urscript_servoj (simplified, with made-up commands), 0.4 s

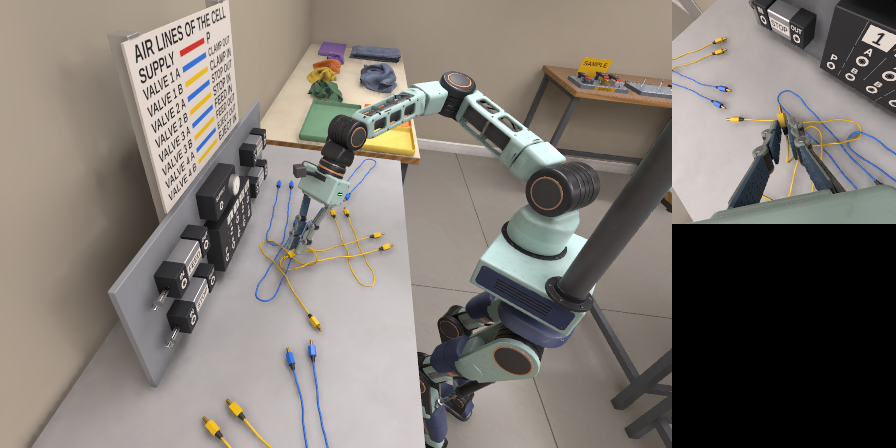R joints 22 76 87 106 -72 52 -9, 447 387 113, 1 53 -85, 100 -2 0, 13. Torso joints 384. Base. Camera 3 850 692, 46 -63 -62, -76 -64 8
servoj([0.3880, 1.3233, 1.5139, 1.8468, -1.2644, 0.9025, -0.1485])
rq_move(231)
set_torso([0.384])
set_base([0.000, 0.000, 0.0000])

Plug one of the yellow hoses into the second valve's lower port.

servoj([0.3532, 1.1246, 1.4033, 1.8998, -1.4947, 0.8015, 0.5865])
rq_move(254)
set_torso([0.386])
